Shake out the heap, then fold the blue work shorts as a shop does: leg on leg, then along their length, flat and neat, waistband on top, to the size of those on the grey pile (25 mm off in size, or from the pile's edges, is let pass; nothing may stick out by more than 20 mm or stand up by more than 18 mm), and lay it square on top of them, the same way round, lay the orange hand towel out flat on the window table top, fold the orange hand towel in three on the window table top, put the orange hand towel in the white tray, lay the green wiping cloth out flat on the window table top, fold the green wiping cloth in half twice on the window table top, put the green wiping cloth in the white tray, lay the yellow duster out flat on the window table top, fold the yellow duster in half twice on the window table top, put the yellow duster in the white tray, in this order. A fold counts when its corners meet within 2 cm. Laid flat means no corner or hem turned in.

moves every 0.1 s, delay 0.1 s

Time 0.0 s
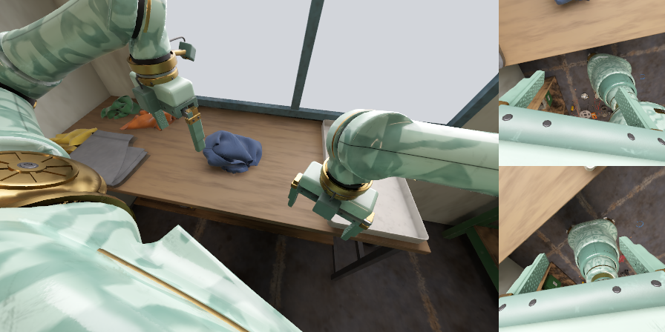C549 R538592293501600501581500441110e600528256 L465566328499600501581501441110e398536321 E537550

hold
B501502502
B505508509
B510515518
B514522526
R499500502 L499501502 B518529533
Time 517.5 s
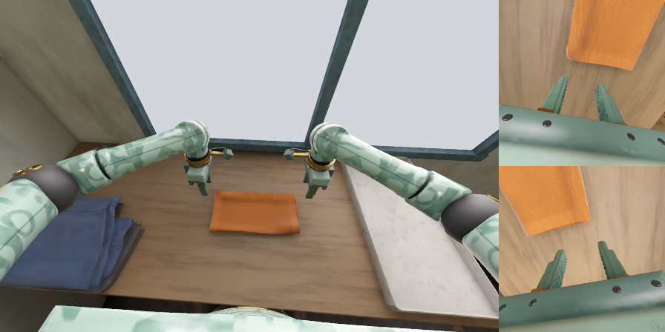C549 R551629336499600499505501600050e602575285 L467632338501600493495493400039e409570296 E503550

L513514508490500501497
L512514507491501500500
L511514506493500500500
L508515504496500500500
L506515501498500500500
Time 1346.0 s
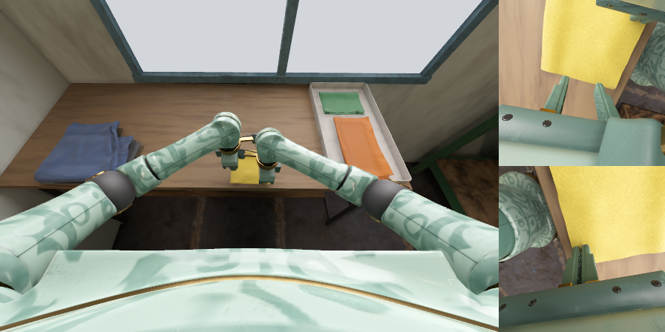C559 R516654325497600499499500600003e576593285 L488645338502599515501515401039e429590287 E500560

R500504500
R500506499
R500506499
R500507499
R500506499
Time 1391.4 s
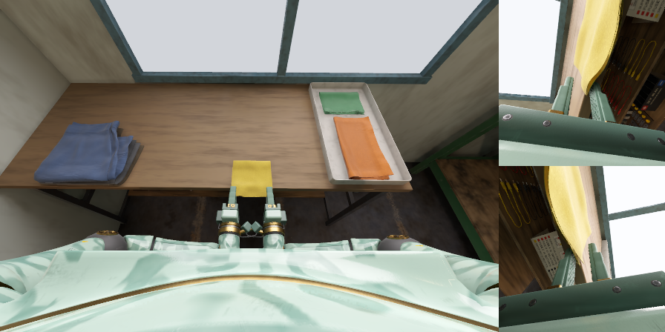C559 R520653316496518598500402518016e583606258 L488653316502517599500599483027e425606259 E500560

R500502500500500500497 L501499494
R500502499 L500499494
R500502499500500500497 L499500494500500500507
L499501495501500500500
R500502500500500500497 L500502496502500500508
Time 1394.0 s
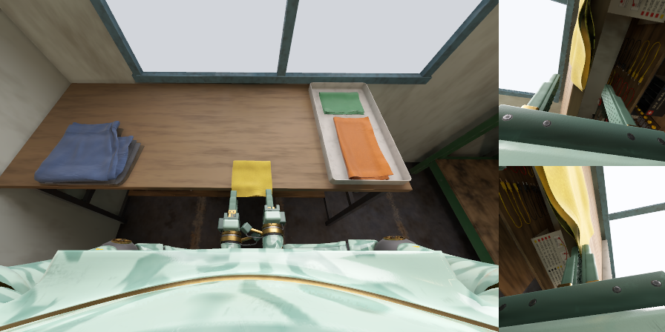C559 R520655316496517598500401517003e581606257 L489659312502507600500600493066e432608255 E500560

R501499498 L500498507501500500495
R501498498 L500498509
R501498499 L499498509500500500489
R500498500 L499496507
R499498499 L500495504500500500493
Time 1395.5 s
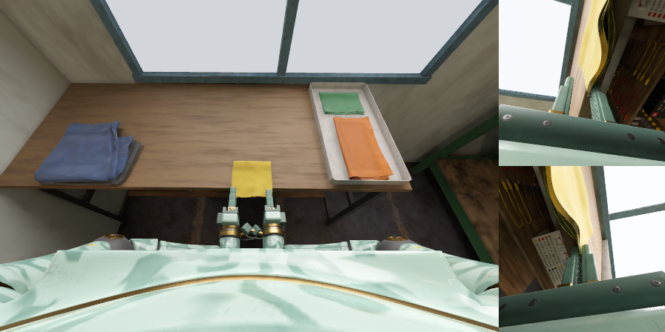C559 R520654315496518598499402518003e582606257 L488653316502506600500600494026e428607257 E500560

hold
L500500500500500500497
L500500500500500500490
hold
L501501499
hold
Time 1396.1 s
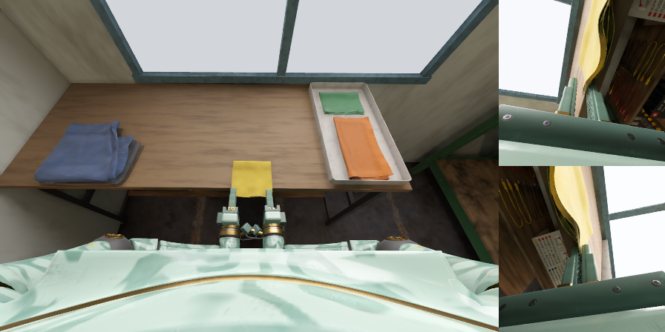C559 R520654315496518598499402518003e582606257 L488653316502506600500600494016e428607257 E500560

L500500500500500500494
L499500500
hold
L500501500499500500500
L500500499498500500496
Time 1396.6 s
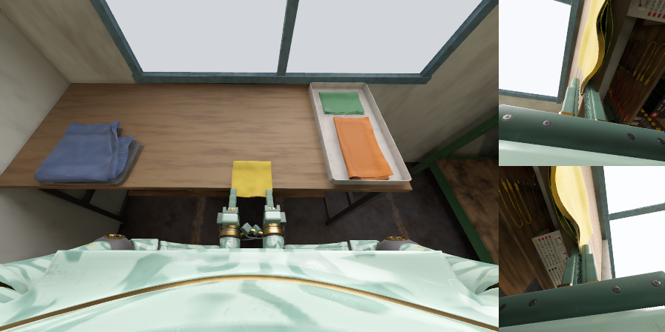C559 R520654315496518598499402518003e582606257 L488653316502507600500600493010e428607257 E500560

hold
L500499499499500500500
L500500499499500500500
L500500500499500500500
L500500500
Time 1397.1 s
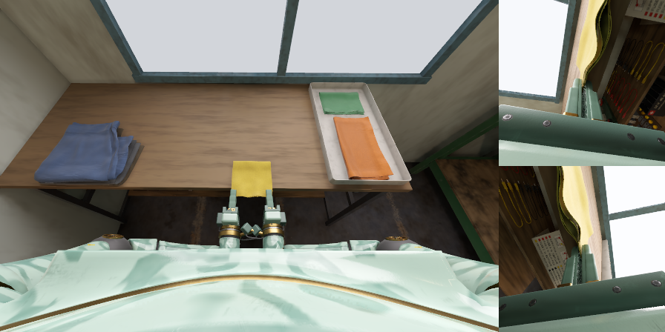C559 R520654315496518598499402518003e582606257 L488654315502509600500600491004e428607257 E500560

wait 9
L500500500500500500504
hold
hold
hold
L500499500500500500495
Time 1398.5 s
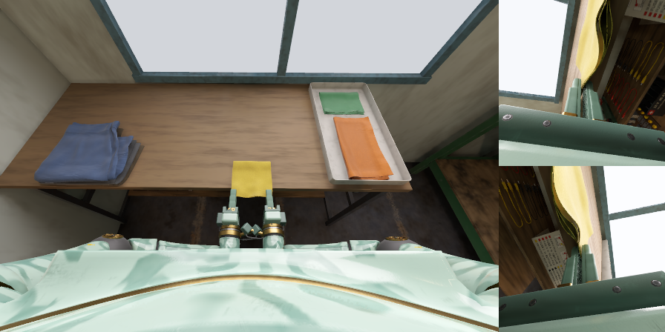C559 R520654315496518598499402518003e582606257 L488654315502510600500600490005e428607257 E500560

hold
hold
L500500499
hold
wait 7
R500496501498500500500 L500497502497500500500e497498506
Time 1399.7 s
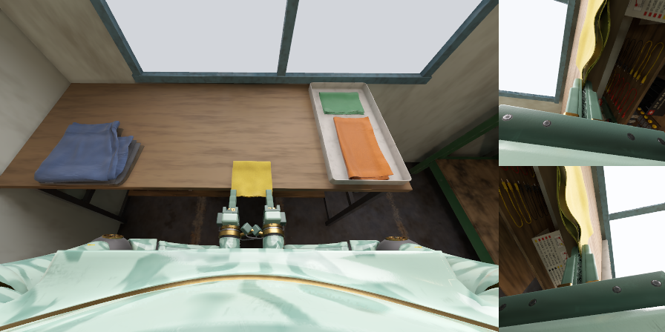C559 R520654315496518598499402518003e582606257 L488654315502510600500600490003e428607257 E500560

R501492502496500500500 L501493504494500500500
R500488504493500500500 L500489505490500500500
R500485505491500500500 L500486505488499501500
R500483507491501500500 L500483506487500500500
R500482508491501500500e510493510 L501483506487500500500
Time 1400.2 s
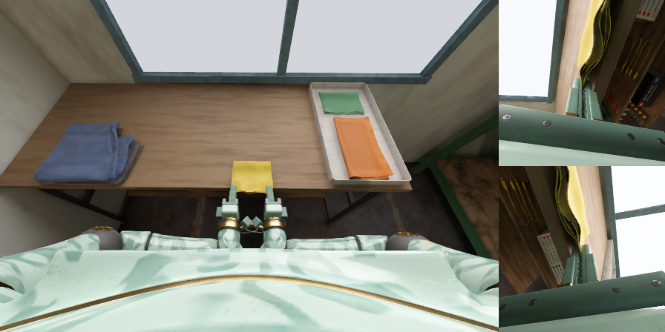C559 R521649317496529596499404529003e587604259 L488649317501525597500597475003e423605261 E500560

R500480509490500500500 L500481509488500500500
R500479511489500500500 L500478511489500500500
R499479512489500500500 L499477512489500500500e492492513
R499478512489500500500 L500477512489500500500
R499478512489500500500 L500478512489500500500
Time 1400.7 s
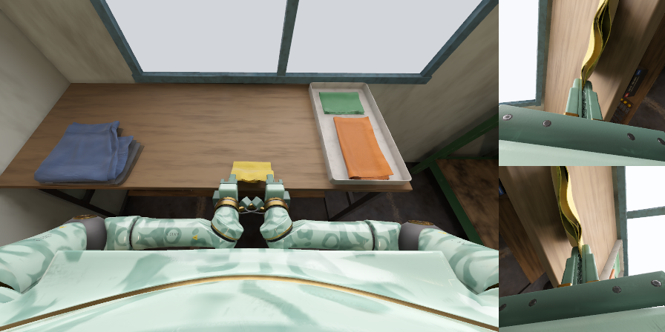C559 R520638322497547588499412547003e591601264 L488637322502546589500589454003e417600266 E500560

R500478513489500500500e499494513 L501478512489500500500
R499477512489500500500 L501478512489500500500
R500476513489500500500 L501477513489500500500
R500475513489501500500 L500474513489499500500e507494513
R500473515490501500500 L501472513490499500500
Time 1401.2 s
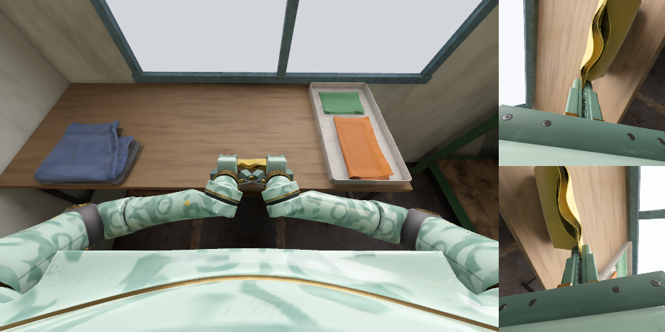C559 R520626329497564576499424564003e591598270 L489625329502563577500577437003e417597272 E500560

R500473515490500500500 L501471514490500500500
R501474515490500500500e488494517 L499472515490500501500
R500474515490500500500 L500472515489500500500
R500474515490500500500 L500475515490500500500
R500478511492500500500 L499480513492500500500
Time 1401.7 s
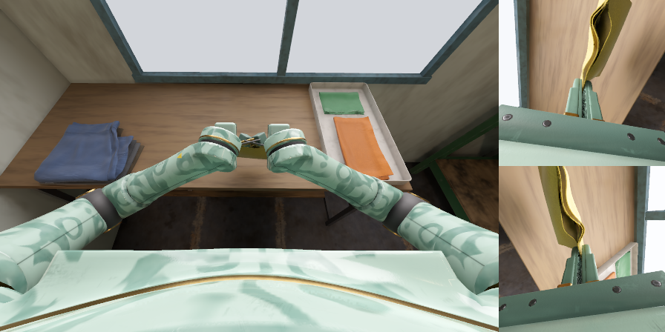C559 R520612337497578563499437578003e585595278 L489611337502577564500564423003e424595279 E500560

R500484506494500500500 L499486509495499500500
R500491502 L500492504497499500500
hold
hold
hold
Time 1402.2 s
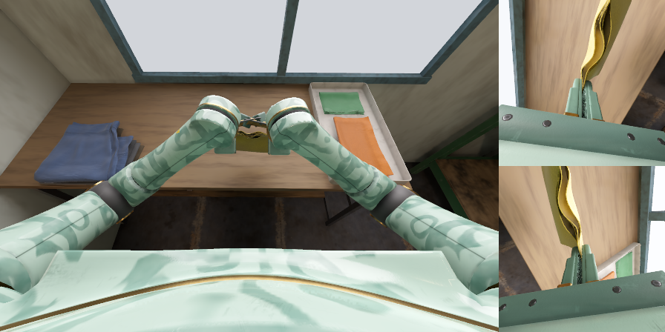C559 R520606340497582557499443582003e579594282 L488606340502581558500558419003e429593283 E500560

hold
hold
hold
hold
hold
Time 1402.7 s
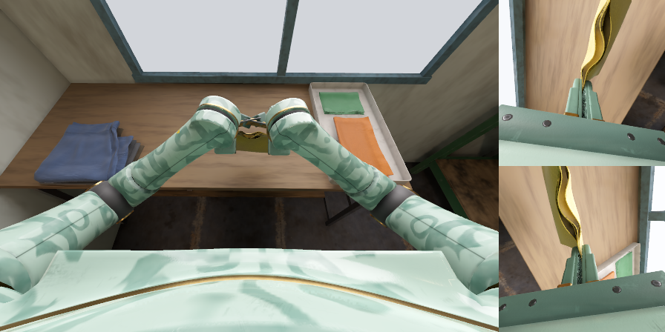C559 R520606339497582557499443582003e579594282 L488606340502581558500558419003e429593283 E500560

hold
hold
hold
hold
hold
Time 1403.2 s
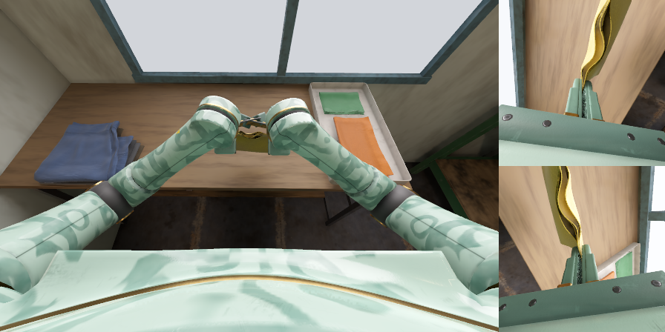C559 R520606339497582557499443582003e579594282 L488606340502581558500558419003e429593283 E500560

hold
hold
hold
hold
hold
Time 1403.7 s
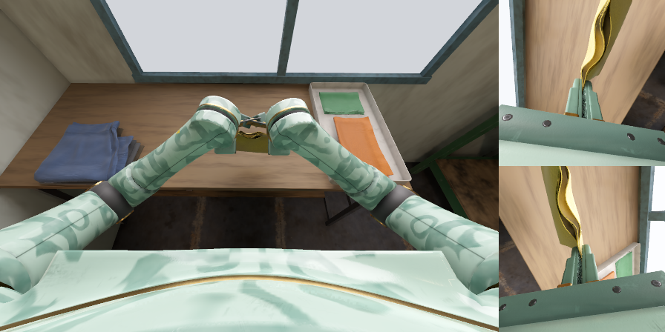C559 R520606339497582557499443582003e579594282 L488606340502581558500558419003e429593283 E500560

hold
B501498499
B504494497
B508488494
B512482491
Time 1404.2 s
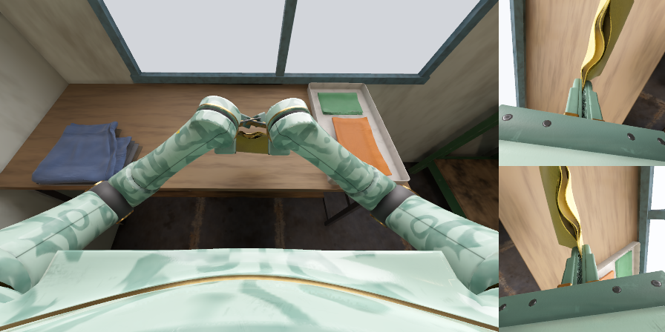C559 R520606340497582557499443582003e579594282 L489606340502581558501558419003e428593283 E500560

B515477489
B519472487
B522467484
B524463482
B526460480
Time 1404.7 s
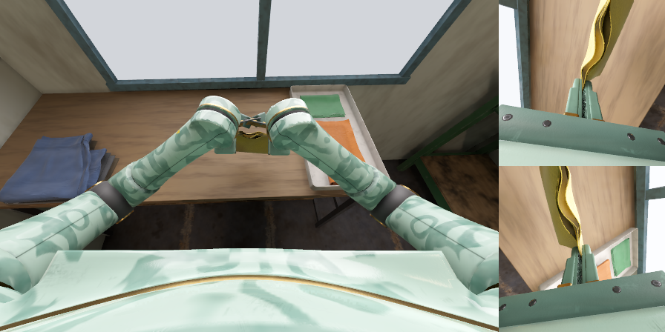C559 R520606339497582557499443582003e577594282 L489606340502581558501558419003e427593281 E500560

B527458479
B528456479
B529456479
B528456479
B527458480
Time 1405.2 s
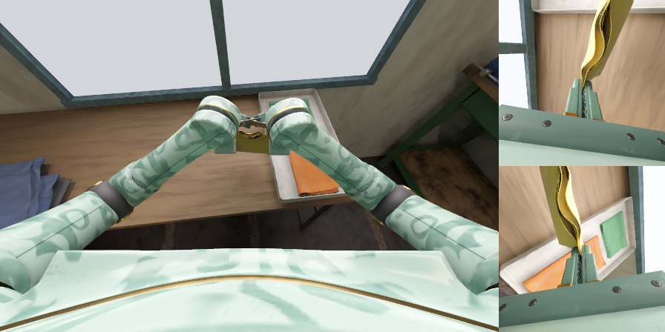C559 R520606339497582557499443582003e576594281 L488606340502581558500558419003e426593281 E500560

B526460481
B524463482
B521467484
B518472486
B515477489
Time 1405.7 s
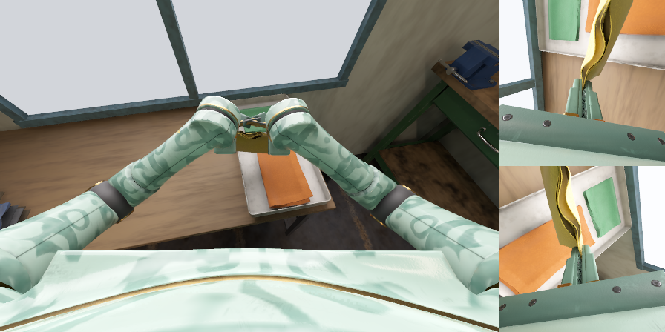C559 R520606339497582557499443582003e577594281 L488606340502581558500558419003e426593281 E500560

B512483492
B508489494
B504494497
hold
hold
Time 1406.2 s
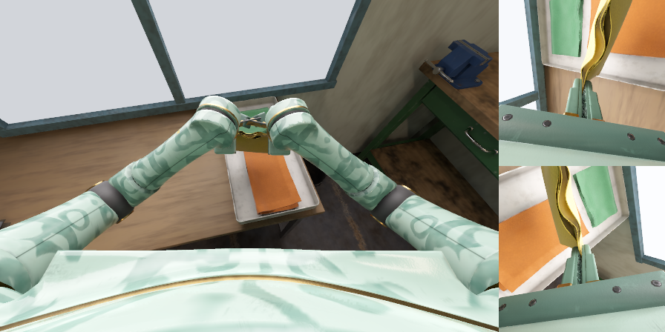C559 R520606339497582557499443582003e579594282 L488606340502581558500558419003e428593283 E500560

hold
L500500500
hold
hold
hold
